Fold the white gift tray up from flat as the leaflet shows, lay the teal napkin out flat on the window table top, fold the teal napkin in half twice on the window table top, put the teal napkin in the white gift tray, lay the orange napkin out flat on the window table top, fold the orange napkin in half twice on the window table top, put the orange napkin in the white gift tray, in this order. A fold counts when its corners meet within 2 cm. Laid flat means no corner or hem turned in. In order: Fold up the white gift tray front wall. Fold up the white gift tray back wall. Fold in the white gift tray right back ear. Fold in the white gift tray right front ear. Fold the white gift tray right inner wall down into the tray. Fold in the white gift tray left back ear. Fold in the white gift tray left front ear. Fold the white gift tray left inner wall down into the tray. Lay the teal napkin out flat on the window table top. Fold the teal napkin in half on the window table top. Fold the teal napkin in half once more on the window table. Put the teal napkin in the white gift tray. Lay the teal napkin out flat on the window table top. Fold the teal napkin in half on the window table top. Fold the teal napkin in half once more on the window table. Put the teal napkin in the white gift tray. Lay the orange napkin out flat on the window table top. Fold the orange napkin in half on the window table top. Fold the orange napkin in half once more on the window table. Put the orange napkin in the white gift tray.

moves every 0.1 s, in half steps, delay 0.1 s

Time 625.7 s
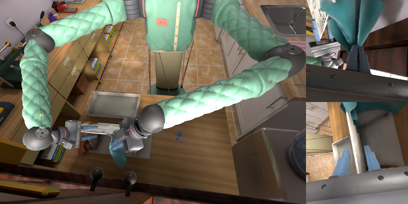C557 R422654313561572534490550414033e353596417 L452629289427564477530500405002e609587352

hold
hold
hold
hold
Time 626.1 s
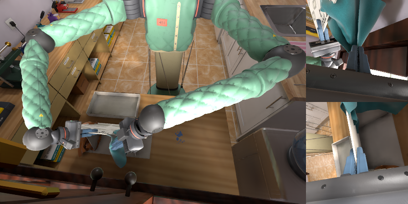C557 R422654313561572534490549414003e353596417 L452629289427564477530500405002e609587352

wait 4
R501498503
hold
hold
L500478500
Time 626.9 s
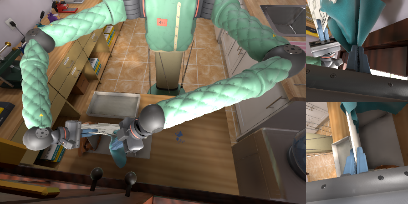C557 R422654313561572534490549414003e353596417 L452629289427564477530500405002e609587352

L499460497e480498496
L500452496
L502458496
L503474499
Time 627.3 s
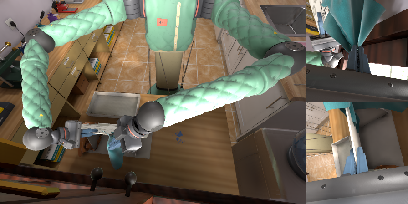C557 R421654313561572534490549414003e353596417 L452622288427564477530500405002e608584352

hold
hold
hold
L501482503
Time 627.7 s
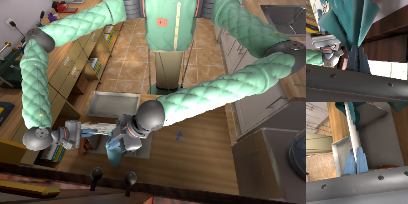C557 R421654313561572534490549414003e353596417 L452620287427564477530500405002e608584352

L501470503e482498497
L501464503
L504468502
L504478502
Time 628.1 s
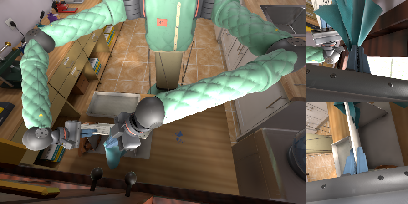C557 R421654313561572534489549414003e353596417 L451616287427564477530500405002e608581353

hold
hold
hold
L503482503
